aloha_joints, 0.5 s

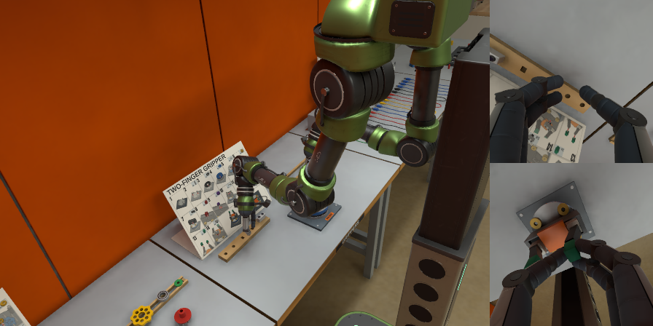R joints 6 -11 109 35 -91 108, 400 -202 994, -7 -6 -100, -35 -93 8, 5, tips 0 -12 145, 12 12 146, -12 7 146. L joints -18 13 69 -27 -112 -45, 480 138 922, 0 0 -100, -50 86 0, 20, tips 0 19 145, 12 -18 146, -12 -18 147. Torso joints 844. Base. Camera -219 866 1883, 57 -61 -56, -77 -63 -10
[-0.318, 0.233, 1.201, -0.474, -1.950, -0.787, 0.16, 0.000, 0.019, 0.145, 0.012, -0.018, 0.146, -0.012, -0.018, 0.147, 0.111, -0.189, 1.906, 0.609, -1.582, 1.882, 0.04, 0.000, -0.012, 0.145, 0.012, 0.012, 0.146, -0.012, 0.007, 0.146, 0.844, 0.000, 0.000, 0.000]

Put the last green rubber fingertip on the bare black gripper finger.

[-0.318, 0.233, 1.201, -0.475, -1.950, -0.787, 0.16, 0.000, 0.019, 0.146, 0.012, -0.018, 0.146, -0.012, -0.018, 0.147, 0.112, -0.189, 1.899, 0.608, -1.577, 1.879, 0.10, 0.000, -0.017, 0.145, 0.012, 0.017, 0.146, -0.012, 0.012, 0.146, 0.844, 0.000, 0.000, 0.000]
